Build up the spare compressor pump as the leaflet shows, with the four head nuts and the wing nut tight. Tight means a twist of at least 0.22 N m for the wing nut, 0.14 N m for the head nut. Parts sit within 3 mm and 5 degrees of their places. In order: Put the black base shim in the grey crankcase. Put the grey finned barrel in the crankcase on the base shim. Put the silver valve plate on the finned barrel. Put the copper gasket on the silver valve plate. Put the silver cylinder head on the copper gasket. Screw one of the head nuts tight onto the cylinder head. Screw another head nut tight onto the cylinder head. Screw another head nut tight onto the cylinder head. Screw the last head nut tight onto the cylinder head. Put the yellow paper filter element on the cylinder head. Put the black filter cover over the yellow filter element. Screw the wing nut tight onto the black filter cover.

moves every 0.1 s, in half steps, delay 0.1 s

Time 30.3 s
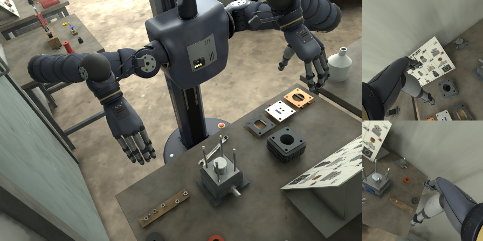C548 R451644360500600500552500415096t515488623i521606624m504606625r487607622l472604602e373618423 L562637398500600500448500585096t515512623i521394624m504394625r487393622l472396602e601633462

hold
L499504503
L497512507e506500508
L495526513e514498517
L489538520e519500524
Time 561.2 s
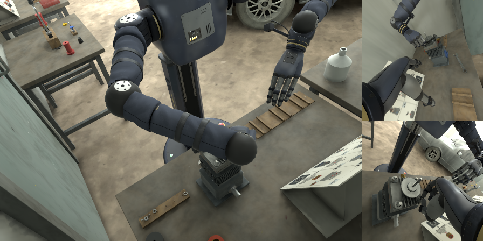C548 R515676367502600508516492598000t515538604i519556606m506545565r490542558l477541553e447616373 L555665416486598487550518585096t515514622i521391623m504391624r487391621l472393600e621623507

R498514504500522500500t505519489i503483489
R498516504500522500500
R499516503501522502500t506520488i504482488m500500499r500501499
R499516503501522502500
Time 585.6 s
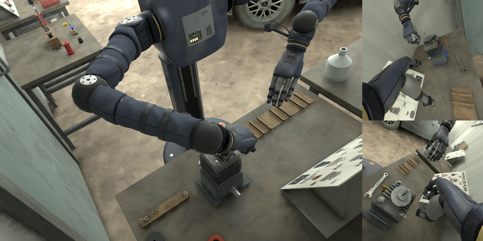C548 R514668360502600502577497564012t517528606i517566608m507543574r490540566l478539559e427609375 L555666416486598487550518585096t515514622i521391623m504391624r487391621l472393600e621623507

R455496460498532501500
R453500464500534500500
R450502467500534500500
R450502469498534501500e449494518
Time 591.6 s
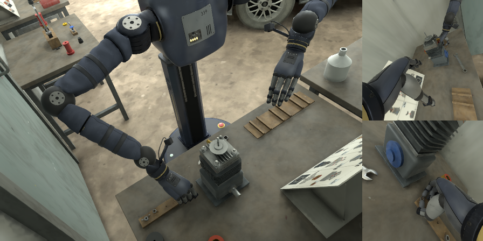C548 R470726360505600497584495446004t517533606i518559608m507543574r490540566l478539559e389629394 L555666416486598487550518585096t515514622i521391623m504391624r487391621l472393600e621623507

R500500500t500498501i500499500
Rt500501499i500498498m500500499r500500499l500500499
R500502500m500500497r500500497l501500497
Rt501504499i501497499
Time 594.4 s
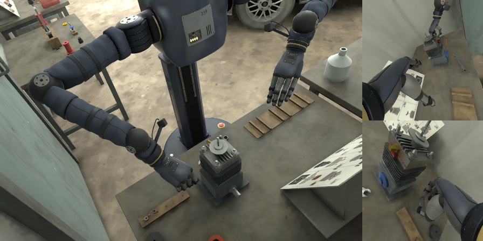C548 R474694355505600497589494455002t518534606i518558608m507545566r490541559l479541553e383619399 L555666416486598487550518585096t515514622i521391623m504391624r487391621l472393600e621623507

R523434491502490499500
R531438493500488500500
R540442494500486500500
R545444495500484500500
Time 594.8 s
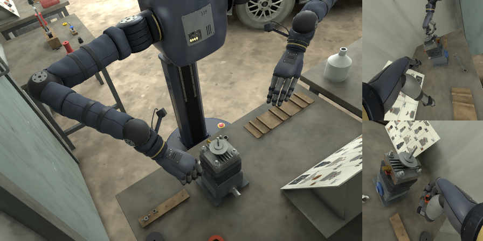C548 R479680353505600498592495462002t518534606i518558608m507545566r490541559l479541553e384617397 L555666416486598487550518585096t515514622i521391623m504391624r487391621l472393600e621623507

R548444496500484500500
R549448500500486500500
R550466509500488500500
R551486521500492500500
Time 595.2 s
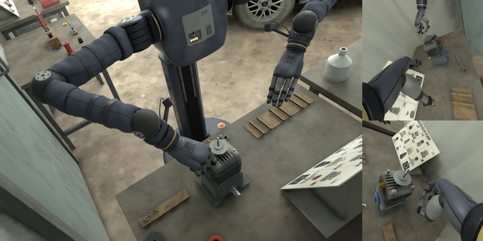C548 R490669353505600499596495473002t518534606i518558608m507545566r490541559l479541553e391613391 L555666416486598487550518585096t515514622i521391623m504391624r487391621l472393600e621623507

R545504522500496500500
R536516521499496498500e526492485
R523520516
R513516508
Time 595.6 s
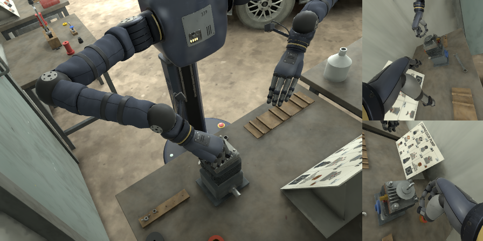C548 R499671357505600499597494477002t518534606i518558608m507545566r490541559l479541553e398611387 L555666416486598487550518585096t515514622i521391623m504391624r487391621l472393600e621623507

R504510502
hold
hold
R500500500
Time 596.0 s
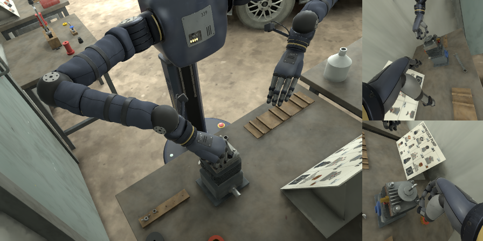C548 R500672358506600499597494477002t518534606i518558608m507545566r490541559l479541553e399611386 L555666416486598487550518585096t515514622i521391623m504391624r487391621l472393600e621624507

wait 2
R500502500503500501500
R500502500506500501500
R500504500508500502500
R500504500509500503500
R502504499507500503500
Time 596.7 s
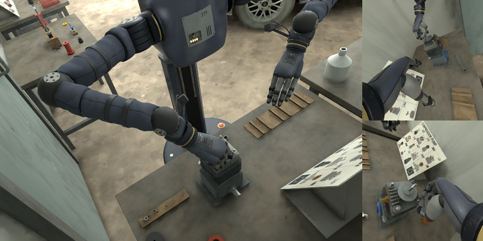C548 R500673358505600503597496477002t518534606i518558608m507545566r490541559l479541553e400611386 L555666416486598487550518585096t515514622i521391623m504391624r487391621l472393600e621624507

R500504500
R501504502
hold
R500502500
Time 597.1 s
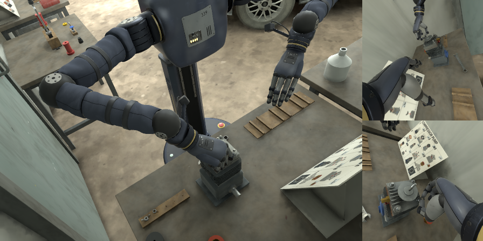C548 R500674358504600506597498476002t518534606i518558608m507545566r490541559l479541553e401612385 L555666416486598487550518585096t515514622i521391623m504391624r487391621l472393600e621624507

R500504500
R500504500
R502502499
R501502497
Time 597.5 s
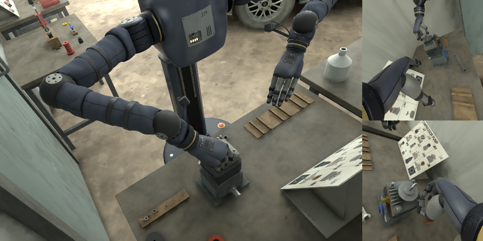C548 R500674358504600506597498476002t518534606i518557608m507545566r490541559l479541553e401612385 L555666416486598487550518585096t515514622i521391623m504391624r487391621l472393600e621624507

hold
R500502500t500503499i500496499r499501499
R498502501i501496499
R498502501
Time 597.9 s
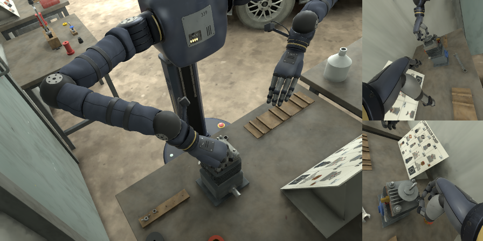C548 R500675358504600505597498476002t518534606i518557608m507545566r490542558l479541553e401612385 L555666416486598487550518585096t515514622i521391623m504391624r487391621l472393600e621624507

R500500500
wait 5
Rt500502499i500498499
Rt500499500i500499500
Rt500498500i500502500
Rt500497500i500503500
Rt500496500i500505500
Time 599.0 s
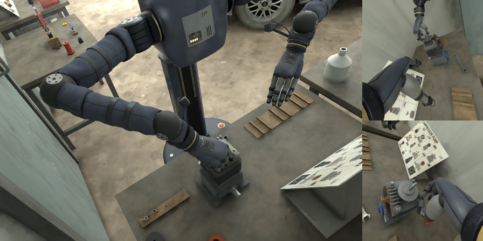C548 R500675358504600505597498476002t518533606i519557608m507545566r489542558l479541553e401612385 L555666416486598487550518585096t515514622i521391623m504391624r487391621l472393600e621624507

Rt500498500i499505500m500499504r500500502l500499502
Rm500499505l500499504
Rt500501500m500500506r501497504l500499504
R500500500498500501500m500500504r501498504l500499504
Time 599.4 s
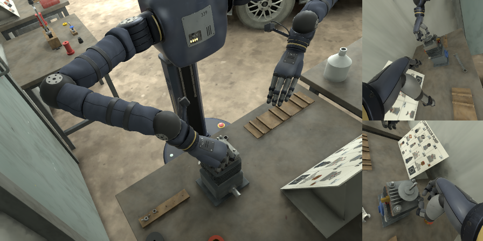C548 R500675358504600505597498476008t518530606i518563608m507544569r490542559l479540555e401612385 L555666416486598487550518585096t515514622i521391623m504391624r487391621l472393600e621624507

R500502500497500502500m500500503r500501503
R499504503493500505500r500500504
R498504501492500506500l500500501
R500502500
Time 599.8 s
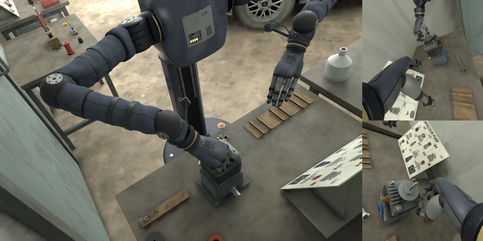C548 R500675358502600503597499476008t518530606i518563608m507544573r490541564l479539559e401612385 L555666416486598487550518585096t515514622i521391623m504391624r487391621l472393600e621624507

R500502500498500501500
Rm499500501
hold
hold
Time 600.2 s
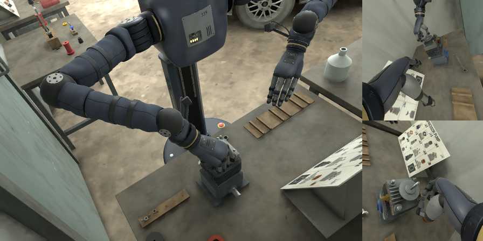C548 R500676358500600500597500477008t518530606i518563608m506544574r490540566l479539560e402611384 L555666416486598487550518585096t515514622i521391623m504391624r487391621l472393600e621624507

hold
Rt500505500i501495500
hold
Ri500494500
Rt500498500i500494500
Rt500499499i500498499
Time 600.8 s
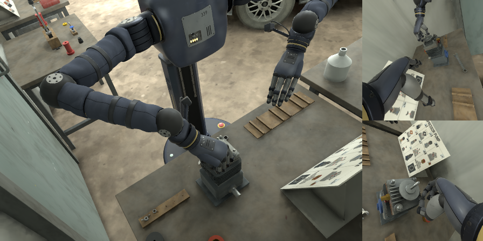C548 R500676358500600500597500476002t518534607i519559609m506543574r490540566l479539560e402611385 L555666416486598487550518585096t515514622i521391623m504391624r487391621l472393600e621624507

Rt501502498i501497497m500500498r500501498l500500498
Rt501505498i501497497m501500497r500500497l501500497
Ri501495498m501500497r500500497
Rm500500497r500500497l501501497
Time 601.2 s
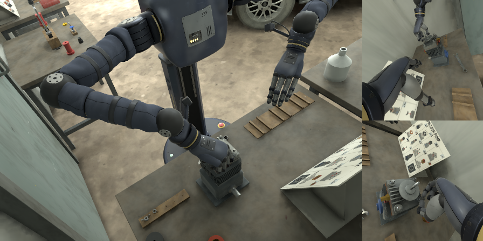C548 R500676358500600500597500477002t518533606i519558608m506544572r490541564l479539558e402611384 L555666416486598487550518585096t515514622i521391623m504391624r487391621l472393600e621624507

Rt500504498m500500497r500500497
Rm500500497r500500497l500500498
Rm500500497r500500497l500500498
hold
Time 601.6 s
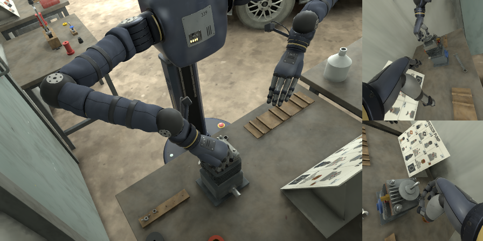C548 R500676358500600500597500477001t518534606i519558609m507544569r490540561l479540555e402611384 L555666416486598487550518585096t515514622i521391623m504391624r487391621l472393600e621624507

Ri501495497m500500497r500501497l500501498
hold
Rt500503499m500500497l500501498
Rm500501498r499501499
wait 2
Rr500501499l500501500
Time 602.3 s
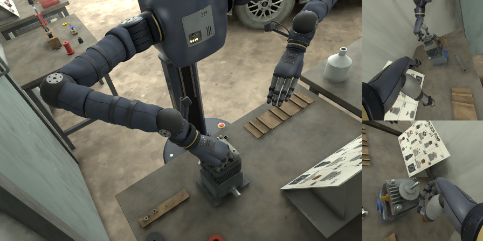C548 R500676358500600501597500476002t518534606i519557608m506545563r490542556l478542551e402611384 L555666416486598487550518585096t515514622i521391623m504391624r487391621l472393600e621624507

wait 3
Ri500498499m500500501r500500501l500500501
Rt500498500i500504500m500500502r500499502l500499502
Rt499498500i501505500m500500503r500499503
Rt496499500i504503500m500500503l501499502
Rt492501500i507499500r500500502
Rt491502500i508496500m500500502l501500501
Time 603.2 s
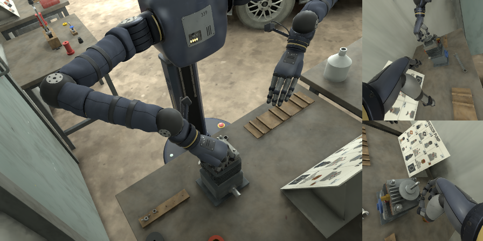C548 R500676358500600500597500477006t516532606i521562608m506544566r490541559l478541553e402611385 L555666416486598487550518585096t515514622i521391623m504391624r487391621l472393600e621624507

Rt494502500i505496500r500500501l500500501
Rt499504499i501495499r500500501l500500501
Rt503506499i497493498m500500501l500500501
Rt505508498i495492497r500500501
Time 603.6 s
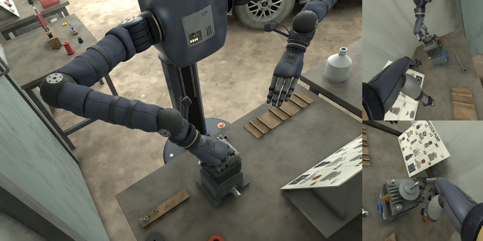C548 R500676358500600500597500477001t508535606i528557608m506544568r490541560l479541554e402611384 L555666416486598487550518585096t515514622i521391623m504391624r487391621l472393600e621624507

Rt506505499i496495498m500500501
Rl500500501
Rt506504498i496496497
Rt506504497m500500501
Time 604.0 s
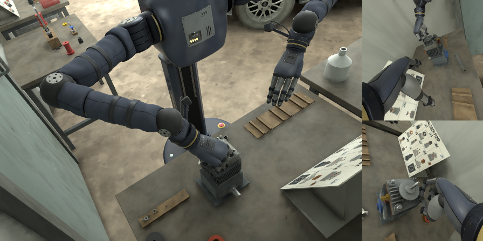C548 R500676358500600500597500477000t510537607i526555609m506544569r490541561l478541555e402611385 L555666416486598487550518585096t515514622i521391623m504391624r487391621l472393600e621624507

Rt507505497i496495497r500500501
Rt507505497i496495497
Rt507506497
Rt506506497i498495497
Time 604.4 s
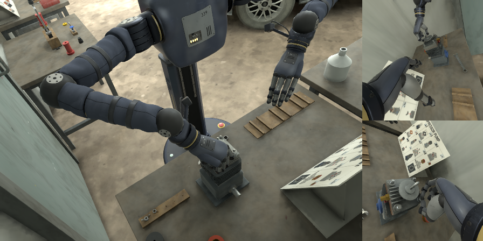C548 R500676357500600500597500477001t515535607i521557609m506544570r490541562l478541556e402611384 L555666416486598487550518585096t515514622i521391623m504391624r487391621l472393600e621624507

hold
Rt502500500i499501500
Rt502498500i499504500
Rt502498499i500505499
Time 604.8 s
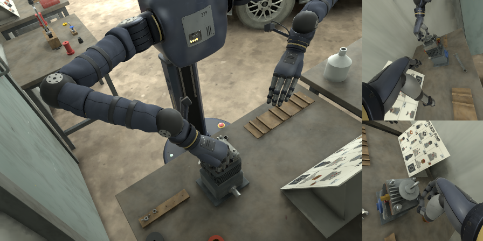C548 R500676357500600501597500477002t519534606i518558609m506544570r490541562l478541556e402611384 L555666416486598487550518585096t515514622i521391623m504391624r487391621l472393600e621624507

Rt498498499i502503499
Rt493500500i507500500
Rt489502500i510497500
Rt490503500i508496500
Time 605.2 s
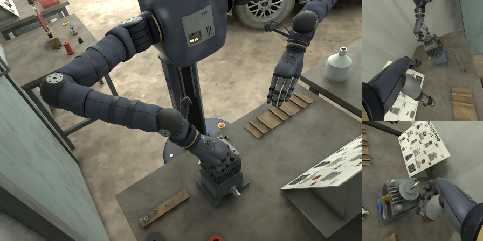C548 R500676358500600501597500477006t517532606i521562608m506544570r490541562l478541556e402611384 L555666416486598487550518585096t515514622i521391623m504391624r487391621l472393600e621624507

Rt495504500i503495500
Rt501505500i498494499
Rt505507499i495492498
Rt506505499
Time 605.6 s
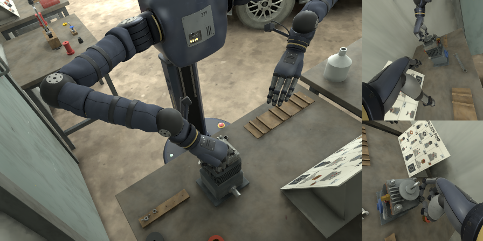C548 R500676358500600500597500477000t508536606i528556608m506544570r490541562l478541556e402611384 L555666416486598487550518585096t515514622i521391623m504391624r487391621l472393600e621624507

hold
Rt506504498i497496497
Rt506504497i496496497
Rt507504497i496496497
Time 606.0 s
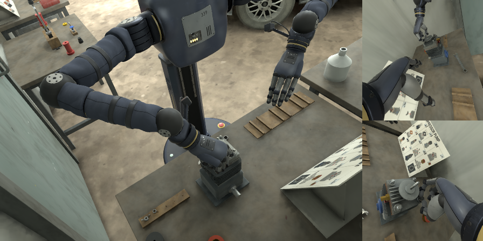C548 R500676358500600500597500477000t511536607i526555609m506544570r490541562l478541556e402611385 L555666416486598487550518585096t515514622i521391623m504391624r487391621l472393600e621624507

Rt507505497i496496497
Rt506506497i496495497
Rt506506497
hold
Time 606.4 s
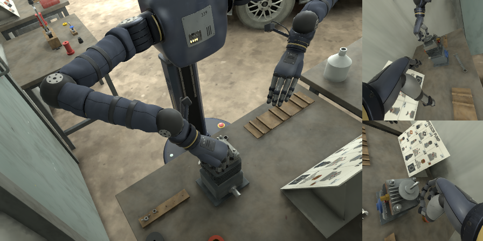C548 R500676357500600501597500477001t516535607i521557609m506544570r490541562l478541556e402611384 L555666416486598487550518585096t515514622i521391623m504391624r487391621l472393600e621624507

Rt503500499i499500499
Rt502499499i499503499
Rt502498499i499505499
Rt500498500i501504500
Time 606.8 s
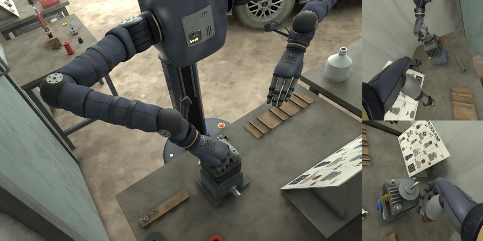C548 R500676358500600501597500477003t519534606i518559609m506544570r490541562l478541556e402611384 L555666416486598487550518585096t515514622i521391623m504391624r487391621l472393600e621624507

Rt495499500i505501500
Rt490501500i509498500
Rt489502500i509496500
Rt493503500i505496500
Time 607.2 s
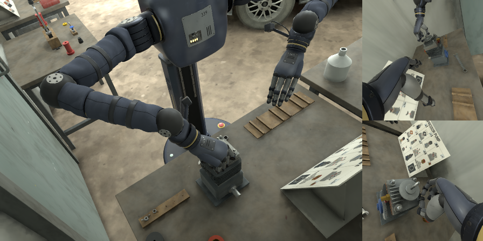C548 R500676358500600501597500477005t514532606i523561608m506544570r490541562l478541556e402611384 L555666416486598487550518585096t515514622i521391623m504391624r487391621l472393600e621624507

R500500500t499505500i500494499
Rt504507499i496493498
Rt505507498i495492497
Rt505505499i496495498
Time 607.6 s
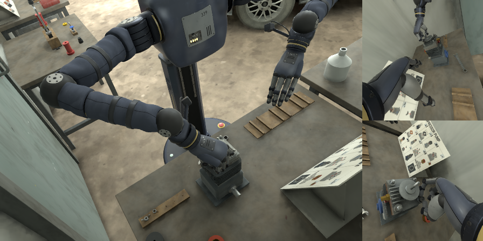C548 R500676358500600500597500477000t509537606i527555608m506544570r490541562l478541556e402611384 L555666416486598487550518585096t515514622i521391623m504391624r487391621l472393600e621624507

Rt506504498
Rt506504498
Rt507504497i497496497
Rt507505497i496496497
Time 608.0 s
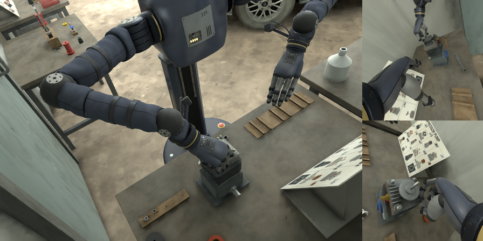C548 R500676358500600500597500477000t511536606i525555609m506544570r490541562l478541556e402611385 L555666416486598487550518585096t515514622i521391623m504391624r487391621l472393600e621624507

Rt507505497i495496497
Rt507506497
hold
hold
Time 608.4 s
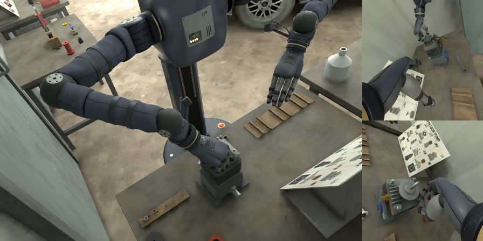C548 R500676357500600501597500477001t516535606i520557609m506544570r490541562l478541556e402611384 L555666416486598487550518585096t515514622i521391623m504391624r487391621l472393600e621624507

Rt502499500i499502500
Rt503498500i499505500
Rt502498500
Rt497499499i503502499
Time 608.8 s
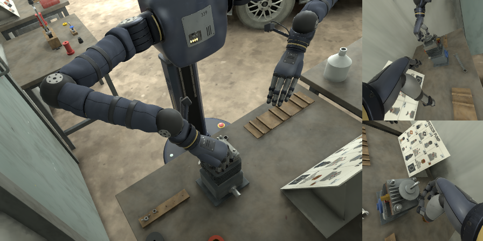C548 R500676358500600501597500477003t519533606i518560609m506544570r490541562l478541556e402611384 L555666416486598487550518585096t515514622i521391623m504391624r487391621l472393600e621624507

Rt491500500i507499500
Rt489501500i510497500
Rt491503500i507496500
Rt497504499i502495499
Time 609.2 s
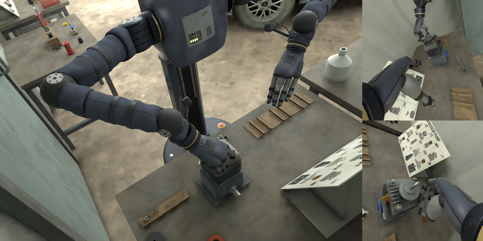C548 R500676358500600501597500477005t512533606i525561609m506544570r490541562l478541556e402611384 L555666416486598487550518585096t515514622i521391623m504391624r487391621l472393600e621624507

Rt502506499i497493498
Rt505507499i495492498
Rt505505499
Rt506505499
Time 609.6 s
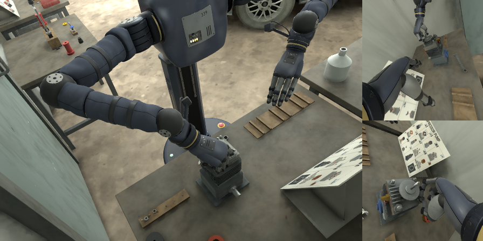C548 R500676358500600500597500477000t509537606i527555608m506544570r490541562l478541556e402611385 L555666416486598487550518585096t515514622i521391623m504391624r487391621l472393600e621624507

Rt506505498i497496497
Rt506504497i496496496
Rt507504497
Rt507505497i496495497
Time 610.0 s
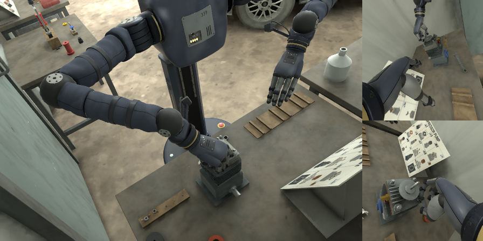C548 R500676358500600500597500477000t511536607i525556609m506544570r490541562l478541556e402611385 L555666416486598487550518585096t515514622i521391623m504391624r487391621l472393600e621624507

Rt507505497i496495497
Rt506506497
Rt505506497
Rt502499500i499501500
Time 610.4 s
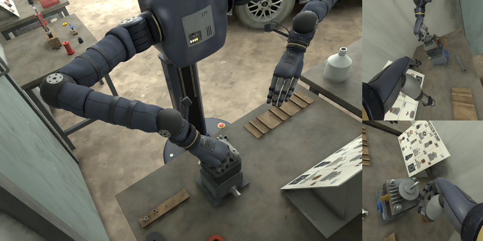C548 R500676357500600501597500477001t517535606i519557609m506544570r490541562l478541556e402611384 L555666416486598487550518585096t515514622i521391623m504391624r487391621l472393600e621624507

Rt502498500i499504500
Rt502498500i499505500
Rt499498499i501503499
Rt494500500i506501500
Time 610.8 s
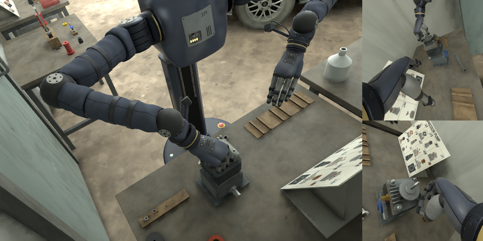C548 R500676358500600501597500477005t520533606i518561609m506544570r490541562l478541556e402611384 L555666416486598487550518585096t515514622i521391623m504391624r487391621l472393600e621624507

Rt489501500i509498500
Rt490502500i509496500
R500500500t494503500i504495500
Rt500505500i499494499
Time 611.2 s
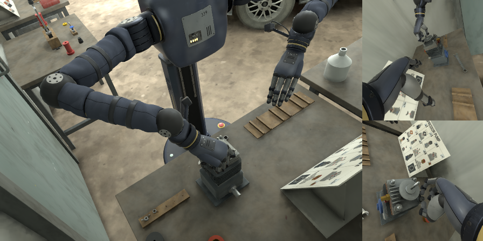C548 R500676358500600501597500477004t510533606i527560609m506544570r490541562l478541556e402611384 L555666416486598487550518585096t515514622i521391623m504391624r487391621l472393600e621624507

Rt504507499i496492498
Rt506507498i496493497
Rt506505498
Ri496496497
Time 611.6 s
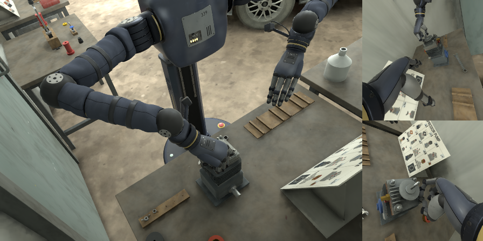C548 R500676358500600500597500477000t509537606i527554609m506544570r490541562l478541556e402611384 L555666416486598487550518585096t515514622i521391623m504391624r487391621l472393600e621624507

Rt506504497
Rt507504497i496496497
Rt507505497i496496497
Rt507506497i496496497
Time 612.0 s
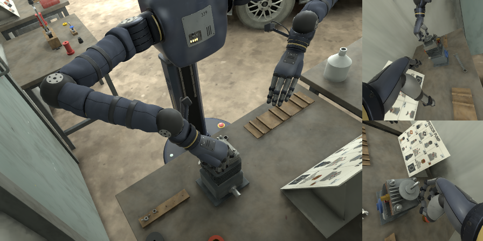C548 R500676357500600500597500477000t512535606i524556609m506544570r490541562l478541556e402611384 L555666416486598487550518585096t515514622i521391623m504391624r487391621l472393600e621624507

Rt506506497i497495497
Rt505506497
hold
Rt502499500i499502500
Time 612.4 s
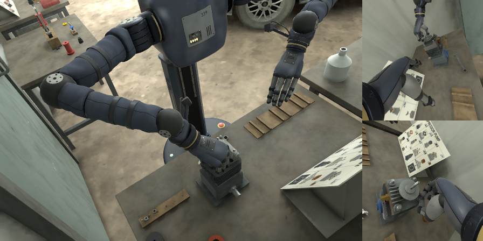C548 R500676357500600501597500477001t518534606i519557609m506544570r490541562l478541556e402611384 L555666416486598487550518585096t515514622i521391623m504391624r487391621l472393600e621624507

Rt503498500i499505500
Rt501498500
Rt496499500i504502500
Rt490500500i508499500
